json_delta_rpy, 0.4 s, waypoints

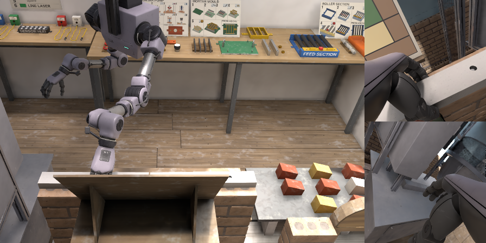R 375 -268 191, 33 -1 -94, 94 1 33, 86, tips 15 -4 124, 25 97 126, 5 97 126, -15 97 122, -38 96 106. L 715 530 348, 20 -18 -96, -76 -64 -3, 54, tips 15 -10 125, 23 -79 125, 5 -79 126, -14 -79 122, -35 -82 110. Base. Camera 1170 1271 1297, -62 -47 -63, -63 78 3

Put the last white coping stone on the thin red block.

{"right": {"position": {"x": 0.1, "y": 0.0, "z": 0.3}, "grip": 0.90, "thumb": {"thumb_x": 0.1, "thumb_y": 0.1, "thumb_z": 0.0}, "index": {"index_x": 0.1, "index_y": 0.0, "index_z": 0.0}, "middle": {"middle_x": 0.0, "middle_y": 0.2, "middle_z": 0.0}, "ring": {"ring_x": -0.3, "ring_y": 0.1, "ring_z": 0.0}, "little": {"little_x": 0.1, "little_y": 0.5, "little_z": 0.2}}, "left": {"position": {"x": -28.0, "y": -21.7, "z": 37.6}, "rotation": {"roll": -0.6, "pitch": -0.3, "yaw": 0.3}, "grip": 0.65, "thumb": {"thumb_x": 0.1, "thumb_y": 4.1, "thumb_z": 0.0}, "index": {"index_x": 1.1, "index_y": -7.1, "index_z": 0.0}, "middle": {"middle_x": 0.0, "middle_y": -7.4, "middle_z": 0.3}, "ring": {"ring_x": -1.2, "ring_y": -8.1, "ring_z": 0.2}, "little": {"little_x": -1.3, "little_y": -6.6, "little_z": -1.0}}, "base": {"forward": -0.3, "left": -0.3, "turn_left": 0.0}}
